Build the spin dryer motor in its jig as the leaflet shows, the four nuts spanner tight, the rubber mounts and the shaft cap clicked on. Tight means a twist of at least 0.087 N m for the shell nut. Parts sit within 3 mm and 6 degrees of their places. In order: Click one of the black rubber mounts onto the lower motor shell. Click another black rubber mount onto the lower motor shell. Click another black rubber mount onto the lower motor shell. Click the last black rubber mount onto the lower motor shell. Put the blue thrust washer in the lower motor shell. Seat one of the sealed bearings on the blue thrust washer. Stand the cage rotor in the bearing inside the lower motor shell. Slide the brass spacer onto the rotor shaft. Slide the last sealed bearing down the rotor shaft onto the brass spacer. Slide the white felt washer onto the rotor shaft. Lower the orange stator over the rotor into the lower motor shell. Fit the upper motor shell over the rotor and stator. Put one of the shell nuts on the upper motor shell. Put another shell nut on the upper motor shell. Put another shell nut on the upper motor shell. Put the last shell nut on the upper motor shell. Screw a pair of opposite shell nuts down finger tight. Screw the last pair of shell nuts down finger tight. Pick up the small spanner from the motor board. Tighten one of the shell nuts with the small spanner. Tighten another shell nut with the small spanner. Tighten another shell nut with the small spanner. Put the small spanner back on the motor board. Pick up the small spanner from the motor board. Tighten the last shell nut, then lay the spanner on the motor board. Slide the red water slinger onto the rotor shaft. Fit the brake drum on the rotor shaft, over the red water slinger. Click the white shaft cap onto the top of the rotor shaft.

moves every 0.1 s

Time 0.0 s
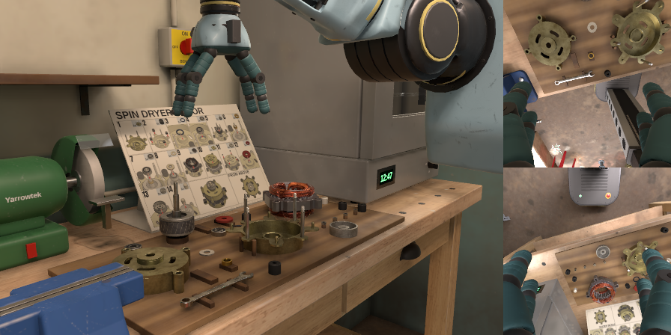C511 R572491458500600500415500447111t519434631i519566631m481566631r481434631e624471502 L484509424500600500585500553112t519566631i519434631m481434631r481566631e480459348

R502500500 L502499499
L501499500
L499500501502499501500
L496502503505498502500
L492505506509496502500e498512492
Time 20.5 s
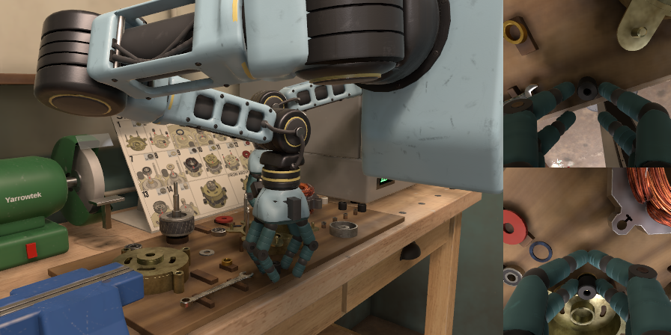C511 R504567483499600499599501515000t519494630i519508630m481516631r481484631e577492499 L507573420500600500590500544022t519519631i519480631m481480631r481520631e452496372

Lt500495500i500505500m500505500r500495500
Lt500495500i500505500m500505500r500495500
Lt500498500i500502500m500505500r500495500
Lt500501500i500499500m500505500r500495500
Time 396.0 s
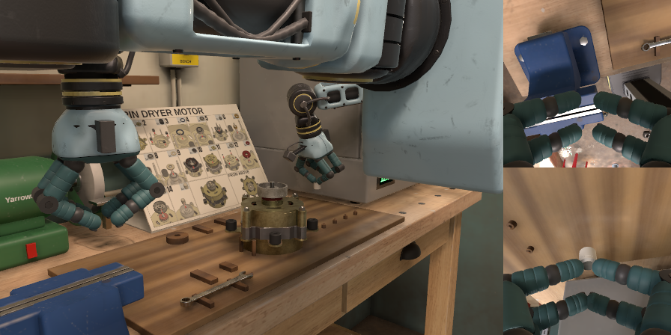C511 R539560521528594521440500580006t519490609i519512610m481506607r481494607e598494502 L455540367500600500584500554010t519513609i519487609m481487609r481513609e472488292

R472475441
R472475441
R472475441i500490493r500505496e464491498
R472475441e459482496
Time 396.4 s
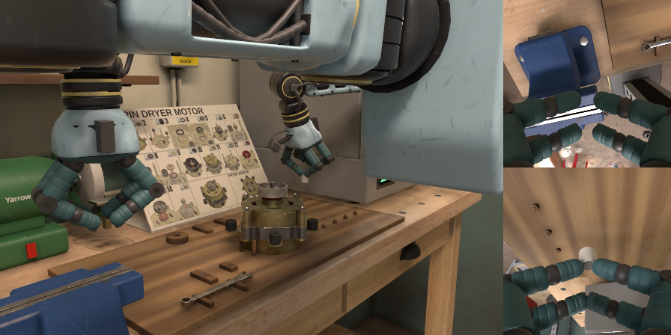C511 R529551501528594521440500580006t519490609i519512610m481506607r481494607e588492502 L455540367500600500584500554010t519513609i519487609m481487609r481513609e472488292

R472476441e455471493 Le499499501
R472476441500500500500e452464488
R472476441e451463483
R473476442e454463479
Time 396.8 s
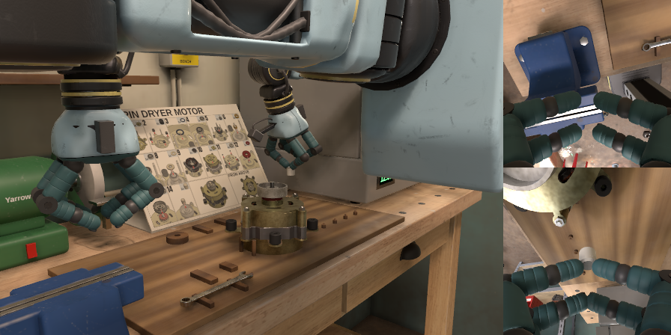C511 R519543481528593522440499580006t519490609i519512610m481506607r481494607e573481498 L455540367500600500584500554010t519513609i519487609m481487609r481513609e472488292

R476481448e458474478
R480489455e463486479
R485502467
R490511478499500500500
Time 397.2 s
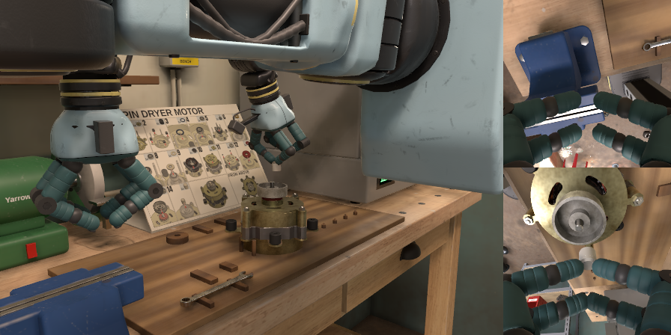C511 R511538465529593522440499580006t519490609i519512610m481506607r481494607e560475491 L455540367500600500584500554010t519513609i519487609m481487609r481513609e472488292

R496512489
hold
hold
hold
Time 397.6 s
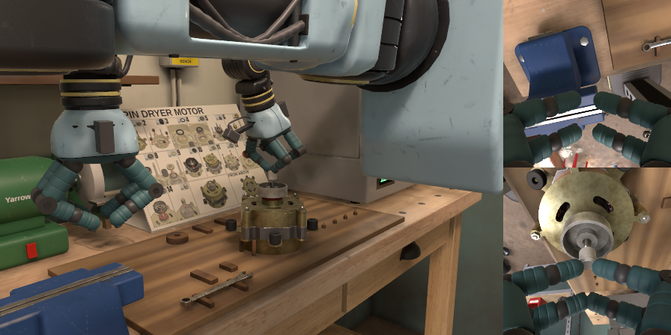C511 R509542462529593522440500580006t519490609i519512610m481506607r481494607e557476490 L455540367500600500584500554010t519513609i519487609m481487609r481513609e472488292

hold
hold
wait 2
R502500501
hold
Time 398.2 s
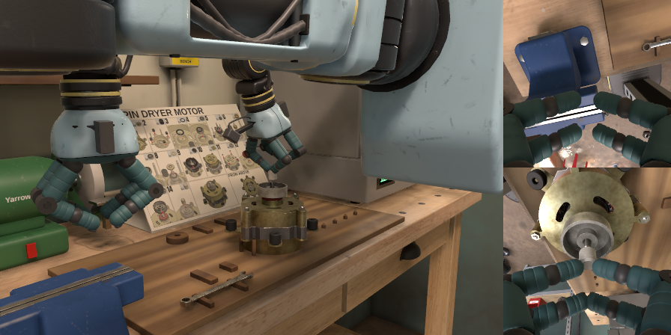C511 R509542462529593521440500580006t519490609i519512610m481506607r481494607e558476490 L455540367500600500584500554010t519513609i519487609m481487609r481513609e473488292

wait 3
R501499499
R500500498
R500501498
R501504499
